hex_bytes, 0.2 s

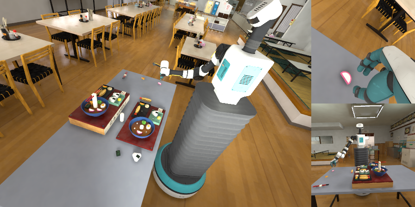R 193 752 1322, -1 100 0, 28 0 96, 29, tips 15 25 125, 24 69 126, 7 69 125, -10 40 66, -21 39 59. Base. Camera 1602, 11 64 76, 99 -17 0

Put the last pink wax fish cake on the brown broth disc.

805801804800800800B3E8008008008008008008008008008008008008008008007F37AB809
